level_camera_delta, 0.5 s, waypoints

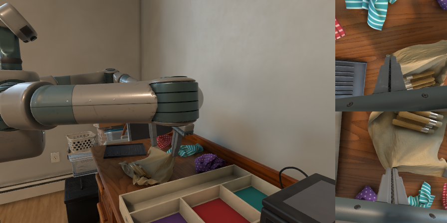R 36 330 795, -11 98 19, -54 -22 81, 2. L -62 336 929, 11 98 -18, 51 -22 -83, 2. Base. Camera 423, 0 18 98, 100 -2 0

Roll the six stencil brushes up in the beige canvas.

R509514504500500499499 L507513505500500500499
